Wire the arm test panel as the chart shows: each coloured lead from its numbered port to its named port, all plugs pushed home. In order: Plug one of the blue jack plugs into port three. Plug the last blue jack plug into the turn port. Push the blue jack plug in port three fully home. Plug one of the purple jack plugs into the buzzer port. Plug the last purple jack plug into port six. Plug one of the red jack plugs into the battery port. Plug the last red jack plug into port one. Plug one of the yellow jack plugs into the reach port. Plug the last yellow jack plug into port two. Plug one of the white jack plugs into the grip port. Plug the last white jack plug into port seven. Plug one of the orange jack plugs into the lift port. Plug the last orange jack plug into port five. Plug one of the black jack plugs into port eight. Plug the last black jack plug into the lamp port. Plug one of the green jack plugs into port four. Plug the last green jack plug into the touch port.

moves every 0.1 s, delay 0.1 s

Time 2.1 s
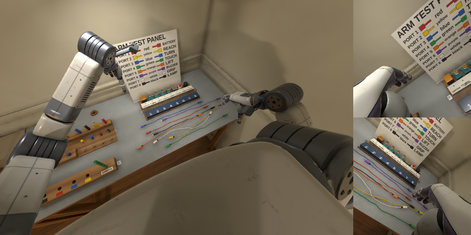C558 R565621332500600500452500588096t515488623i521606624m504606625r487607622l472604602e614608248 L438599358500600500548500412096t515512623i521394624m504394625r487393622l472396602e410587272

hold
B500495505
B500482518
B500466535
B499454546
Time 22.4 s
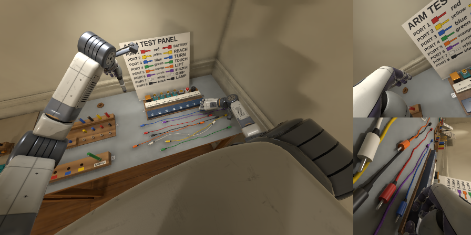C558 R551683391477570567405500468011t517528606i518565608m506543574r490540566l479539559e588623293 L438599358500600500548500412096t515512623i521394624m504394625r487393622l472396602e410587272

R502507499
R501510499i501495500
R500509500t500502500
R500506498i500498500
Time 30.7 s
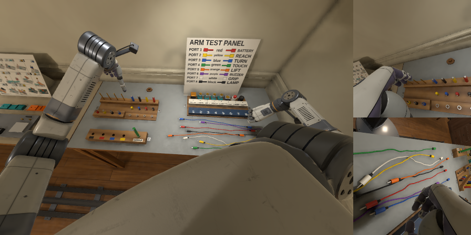C558 R618665352507593536417525451011t518529606i518565608m506543574r490540566l478539560e626590276 L438599358500600500548500412096t515512623i521394624m504394625r487393622l472396602e410587272

R490510499481480485500
R492511499481480485500
R494511499480479485500
R494511499480479485500
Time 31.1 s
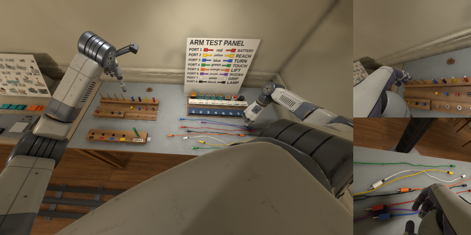C558 R615669351521597515440525424011t518529606i518565608m506543574r490540566l478539560e622586294 L438599358500600500548500412096t515512623i521394624m504394625r487393622l472396602e410587272

R494512499481480486500
R493512499481480486500
R494511500483481486500
R494509500485484488500
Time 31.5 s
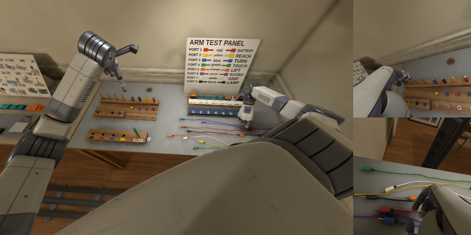C558 R613673350538592498468512406011t518529606i518565608m506543574r490540566l478539560e611594306 L438599358500600500548500412096t515512623i521394624m504394625r487393622l472396602e410587272

R495507500489488491500
R496506500492491493500e485505514
R499504500495494496500
R500501500498498498500
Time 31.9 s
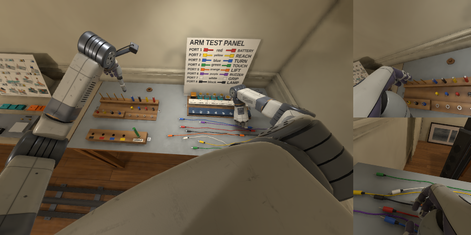C558 R612675350550586493484501401011t518529606i518565608m506543574r490540566l478539560e604597311 L438599358500600500548500412096t515512623i521394624m504394625r487393622l472396602e410587272

hold
hold
hold
R505503499
R510506499500501500500
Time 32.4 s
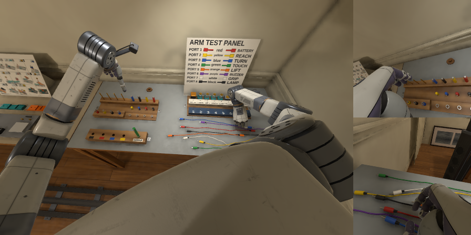C558 R612675350551586492485500401011t518529606i518565608m506543574r490540566l478539560e604597311 L438599358500600500548500412096t515512623i521394624m504394625r487393622l472396602e410587272

R517511498500502500500
R519515498
R519518497500502500500
R515519498
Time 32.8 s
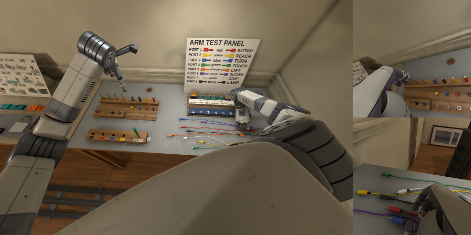C558 R619680349551586491483500401011t518529606i518565608m506543574r490540566l478539560e602599312 L438599358500600500548500412096t515512623i521394624m504394625r487393622l472396602e410587272

R510518500
R505515500
R502512500
R501510500
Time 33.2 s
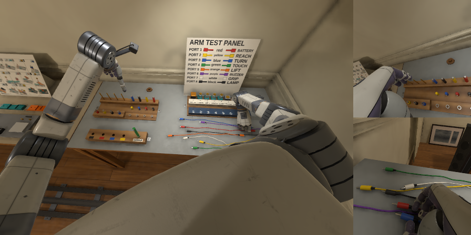C558 R623687349551586491482500402011t518529606i518565608m506543574r490540566l478539560e597602313 L438599358500600500548500412096t515512623i521394624m504394625r487393622l472396602e410587272

hold
hold
Ri499501501
hold
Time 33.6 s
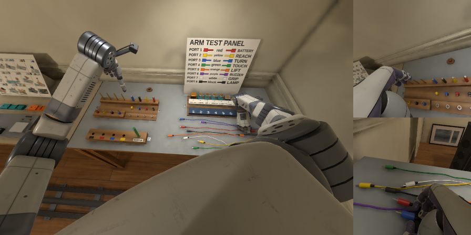C558 R623688349551586491482500402010t518529606i518565607m506543574r490540566l478539560e596603314 L438599358500600500548500412096t515512623i521394624m504394625r487393622l472396602e410587273

hold
Rt500505500i500496501
hold
Ri500498500
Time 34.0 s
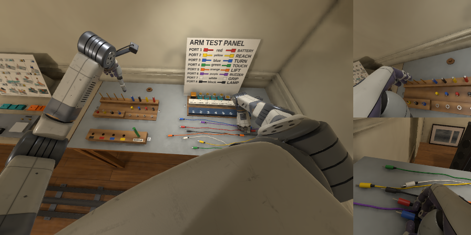C558 R623688349551586491482500402008t518531606i518564607m506543574r490540566l478539560e596603314 L438599358500600500548500412096t515512623i521394624m504394625r487393622l472396602e410587273

Ri500502500
Rt500501500
Rt500498500i500500501
Rt500499499i500497500m500500499r500500499l501500499
